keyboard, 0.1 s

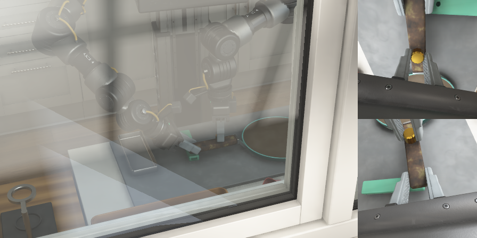R 4 944 1369, 73 64 22, 30 0 -96, 29. L 80 923 1391, 1 100 -2, 0 2 100, 23. Camera 1003, -2 53 85, 100 4 0

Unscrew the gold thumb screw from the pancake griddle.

R> x28 L> q9 x3
